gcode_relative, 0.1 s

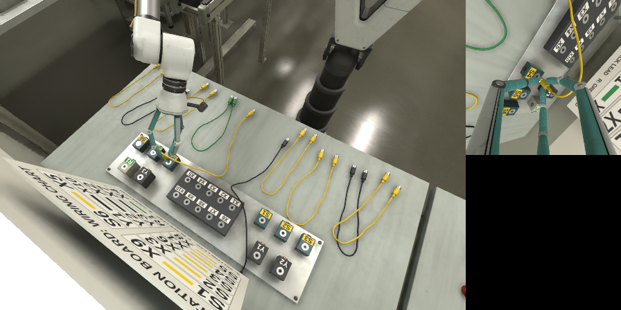R 583 -376 78, 57 0 -82, 82 1 57, 16, tips 0 -17 200, 11 6 202, -11 6 202. Base. Camera 772 -46 688, -40 -22 -89, -45 89 -2

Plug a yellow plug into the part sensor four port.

G91 G1 X0.0 Y0.0 Z0.0 A0.0 B0.0 C0.0 S0.7
